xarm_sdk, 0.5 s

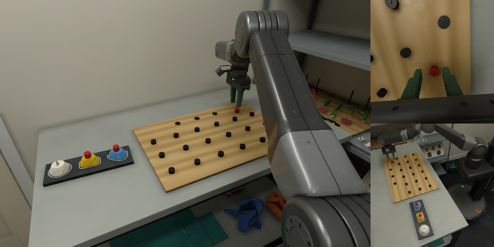R 742 -286 65, 0 1 -100, 100 0 0, 36. Base. Camera -32 250 519, 80 -31 -52, -37 -93 -2
arm.set_servo_cartesian([742.2, -286.1, 65.0, -179.8, -0.4, 89.8])
arm.set_gripper_position(278)
base.move(0.0, 0.0, 0.0)

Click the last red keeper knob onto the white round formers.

arm.set_servo_cartesian([744.6, -301.4, 59.2, -179.9, -0.1, 89.8])
